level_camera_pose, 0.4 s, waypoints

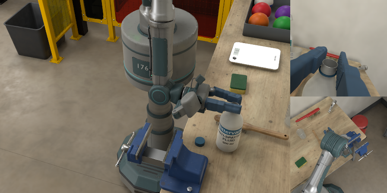R 266 770 779, 93 1 -36, -36 1 -93, 26. Camera 980, -2 67 74, 100 3 0
R566692445593501464464501407026

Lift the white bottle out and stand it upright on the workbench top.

R567694445593501464464501407000
